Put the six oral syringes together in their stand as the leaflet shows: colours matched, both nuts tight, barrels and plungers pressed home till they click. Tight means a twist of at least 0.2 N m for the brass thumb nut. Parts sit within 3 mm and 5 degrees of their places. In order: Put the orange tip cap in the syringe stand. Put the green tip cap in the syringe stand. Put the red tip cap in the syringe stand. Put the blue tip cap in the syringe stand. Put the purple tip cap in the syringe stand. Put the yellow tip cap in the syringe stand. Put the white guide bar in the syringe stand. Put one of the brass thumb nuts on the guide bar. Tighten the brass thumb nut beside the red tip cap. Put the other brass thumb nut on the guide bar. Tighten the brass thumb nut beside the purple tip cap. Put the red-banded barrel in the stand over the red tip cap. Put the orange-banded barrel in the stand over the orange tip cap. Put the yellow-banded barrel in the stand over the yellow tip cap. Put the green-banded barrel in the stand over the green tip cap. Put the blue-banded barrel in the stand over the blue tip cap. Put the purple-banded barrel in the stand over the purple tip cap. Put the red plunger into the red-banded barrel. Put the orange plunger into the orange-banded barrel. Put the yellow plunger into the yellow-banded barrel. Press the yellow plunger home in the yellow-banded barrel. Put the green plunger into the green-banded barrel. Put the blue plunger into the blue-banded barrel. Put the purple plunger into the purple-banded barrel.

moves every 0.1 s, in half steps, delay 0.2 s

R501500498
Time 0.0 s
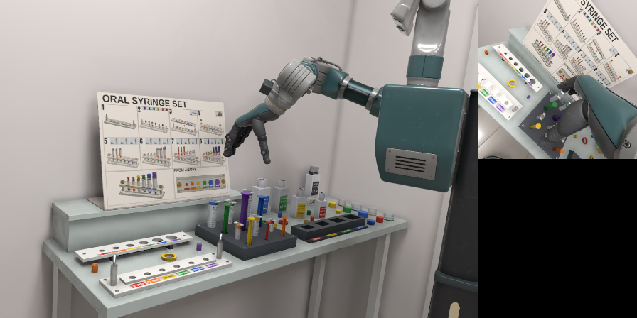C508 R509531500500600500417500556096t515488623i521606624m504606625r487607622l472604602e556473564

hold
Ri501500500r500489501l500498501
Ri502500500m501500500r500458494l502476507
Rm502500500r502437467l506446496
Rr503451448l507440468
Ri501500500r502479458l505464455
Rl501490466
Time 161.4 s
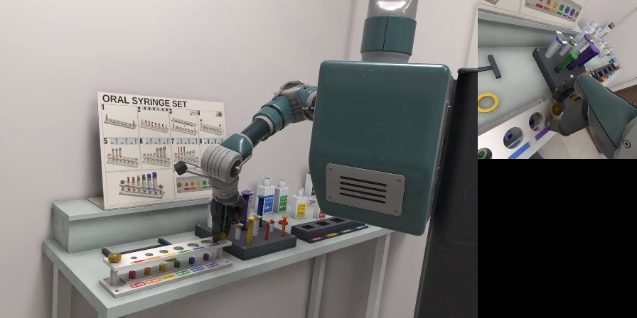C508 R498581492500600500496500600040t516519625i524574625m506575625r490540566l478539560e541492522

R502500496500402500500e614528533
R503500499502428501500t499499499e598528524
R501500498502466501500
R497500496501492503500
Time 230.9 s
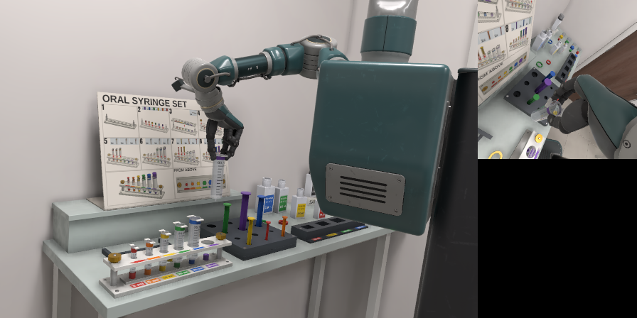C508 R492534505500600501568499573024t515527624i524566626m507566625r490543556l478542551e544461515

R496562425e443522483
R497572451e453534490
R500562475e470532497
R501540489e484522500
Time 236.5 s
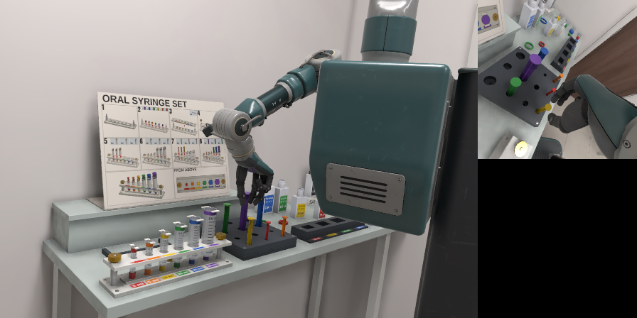C508 R518561510499600500572501569018t515532624i523563625m506565625r490541565l479539558e566476526

R542534532501504498500e559554509
R520532513
R504520502
hold
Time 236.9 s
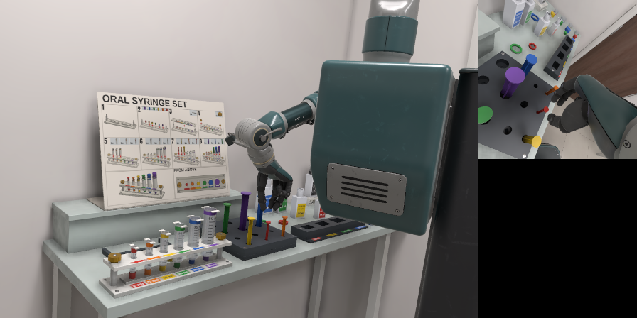C508 R530568519500600499574500567022t515529624i523565625m506565625r490541566l479539560e579486529

hold
hold
R503514495
R503530495501500503500t500503500i500498500m500498500e499520502
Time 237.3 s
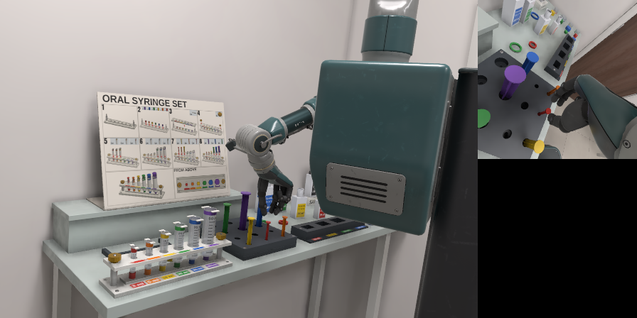C508 R530570519500600500574500567022t515529624i523565625m506565625r490541566l479539560e579486529

R503536495t500506500i500495500m500495500e501526503
R502530496e495514502
R502516496t500505500i500495500m500495500e497506501
Rt500505500i500495500m500495500
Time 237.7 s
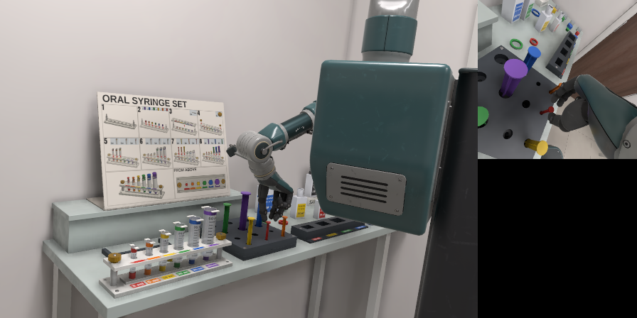C508 R530576519499600500574501567015t515533625i524562625m506562625r490541566l479539560e577490529

Rt500505500i500495500m500495500
R501498498t500499500i500500499m500495500
Rt500505498i499498499m500499499
R501496498t501510496i499496498m500498498r500500498l500500498
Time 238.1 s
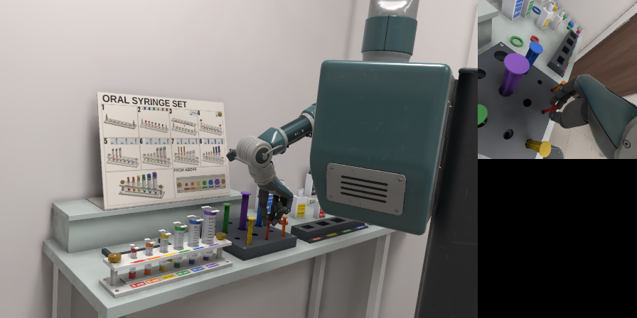C508 R530577519499600500574501567008t515535625i524558626m507556626r490541566l479539560e577490529

R499480497t501510497r500500497
R497462496t500508498i499495499r500500497l501500497
R486446492t500507498r500500497
R466440486r500500497l501500498
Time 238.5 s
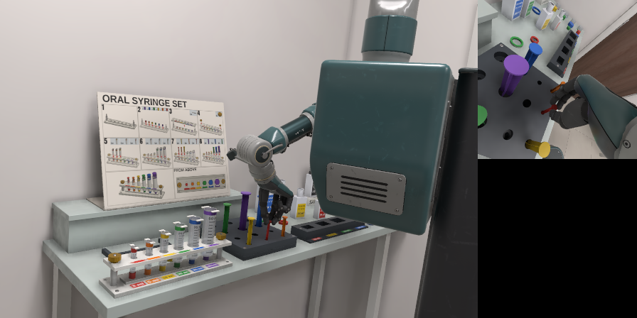C508 R530574519499600500574501567006t515537624i524559625m507557625r490541564l479539558e579489529

R434450480t501507498r500500497l500500498
R407466474t501508498i499494498m499497499r500500497l500500498
R394478469l500500498
R394480469t501509497r500501497l500501498e393480478
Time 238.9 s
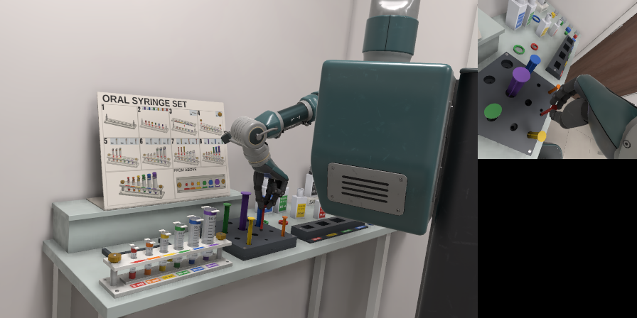C508 R520564516499600500574501567006t515537624i524559626m507557625r490541560l479539555e567484528

R397480467t501510497i499494498m500496498l500501498
R399480463
R402482453i499493498r499501499l500501499
R405480444l500501499e408494456
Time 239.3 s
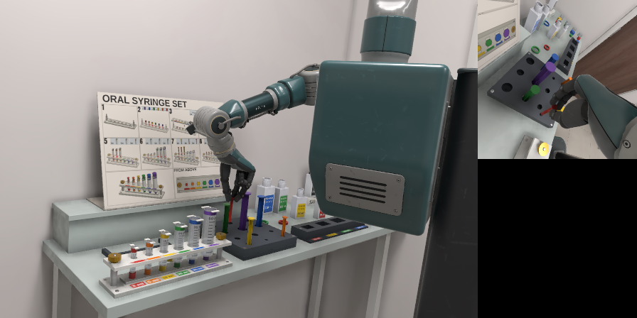C508 R497560510500600500574500567005t515537624i524558626m506556625r490541557l479540552e545481522

R414480432500500500500e408476443
R420480425r500501499l500501499e412474436
R430480416e423484437
R438480409e428480431
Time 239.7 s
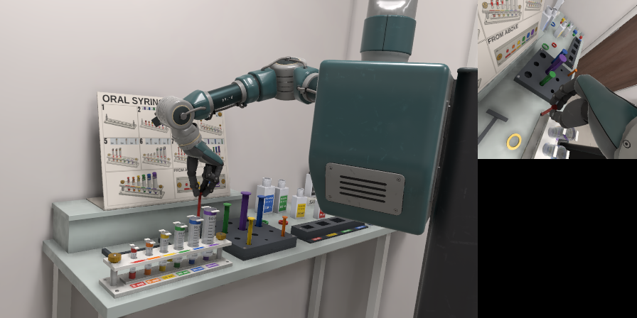C508 R478556498500600500575500567005t515537624i524558626m506556625r490542557l478541551e525477510

R448480403e434484430
R453480399e440492431
R456484396e444502431
R458488397
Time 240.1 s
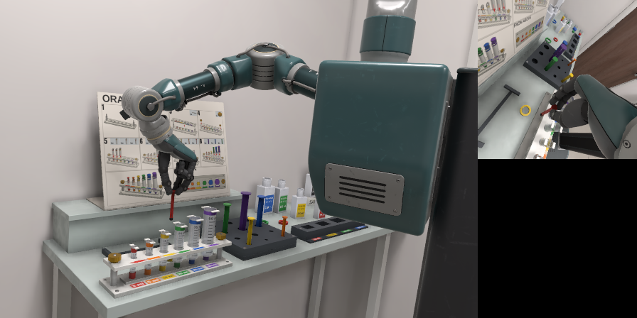C508 R465552478500600500574500567005t515537624i524558626m506556625r490543556l478542551e511474496

R462502402
R468516416e456546446
R480530446e470560472
R491534475e485558494
